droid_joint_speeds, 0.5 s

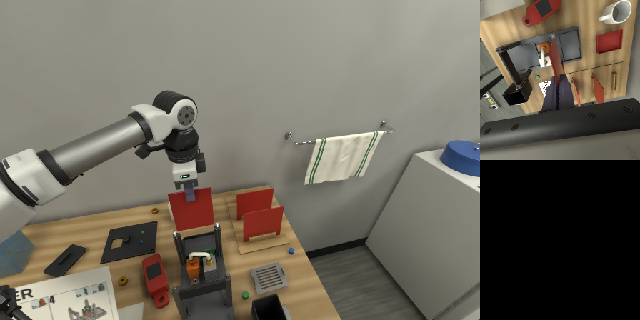R joints -62 108 74 113 68 96 35, 665 10 303, 1 0 -100, 100 1 1, 2. Torso joints 670. Base. Camera 256 -21 679, 80 -19 -57, -23 -97 0

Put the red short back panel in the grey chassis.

[-0.01, -0.01, 0.02, 0.04, 0.02, -0.02, -0.02, 1.00, 0.000, 0.000, 0.000, 0.000]
